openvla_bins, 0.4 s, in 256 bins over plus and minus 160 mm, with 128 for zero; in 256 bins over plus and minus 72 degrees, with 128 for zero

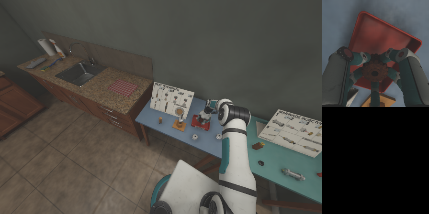R 409 133 1064, 0 62 78, -75 52 -41, 42, tips 0 -28 145, 26 -8 144, 17 23 145, -18 24 146, -28 -9 145. Base. Camera 982, 0 -62 -79

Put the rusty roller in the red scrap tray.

127 141 144 128 128 128 44 128 128 128 128 128 128 128 128 128 128 128 128 128 128 128 128 128 128
